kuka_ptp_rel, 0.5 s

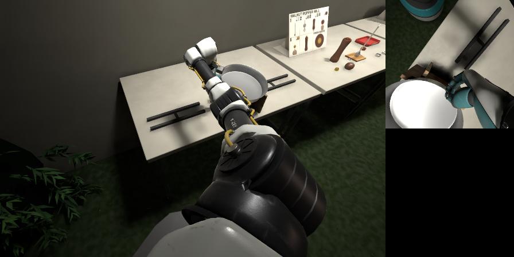R joints 36 51 50 21 -92 -91, 333 -748 176, -37 -73 -58, 35 47 -81, 0, tips 17 48 122, 21 60 124, 6 61 124, -11 43 56, -22 41 51. Torso joints 455. Base. Head -55 50. Camera 36 -71 702, 37 -52 -77, -82 -57 0

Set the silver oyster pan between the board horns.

PTP_REL {A1 3.34, A2 -1.04, A3 -4.02, A4 -2.29, A5 0.87, A6 -1.88}
SET_thumb({thumb_x -0.6, thumb_y 0.9, thumb_z 0.0})
SET_middle({middle_x 0.7, middle_y 1.2, middle_z 0.5})
